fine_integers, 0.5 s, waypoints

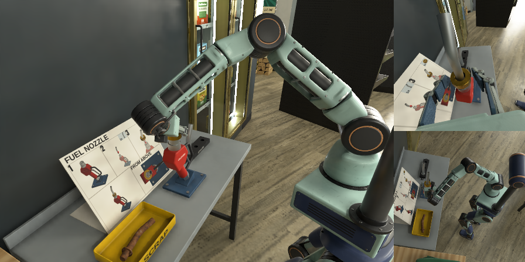R 520 279 290, 55 -60 -58, -74 -68 0, 73. Camera -152 719 720, 68 -56 -47, -64 -77 0
52029,27870,28954,22908,-10016,11841,7270

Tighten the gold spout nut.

51863,27060,28912,28247,1166,14586,7263
